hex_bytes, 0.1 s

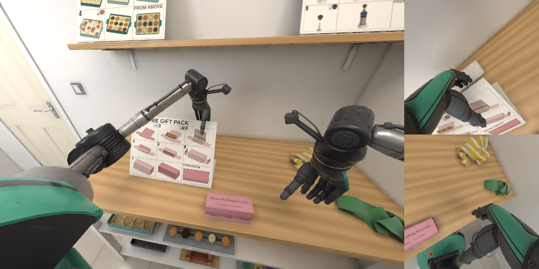R 247 333 221, -39 91 -12, 85 40 34, 96, tips 15 -12 123, 21 105 125, 4 106 126, -13 107 121, -28 105 102. L 6 298 529, -5 98 -21, -21 -21 -95, 88, tips 15 5 125, 21 -99 125, 4 -98 125, -12 -98 121, -29 -104 103. Base. Head 28 30. Camera 536, -1 53 85, 100 2 0

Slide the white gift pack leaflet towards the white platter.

8008008008008008000008008008008008008008008008008008008008008008007FD80C78D80080080013B800800800800800800800800800800800800800800800800800800800800
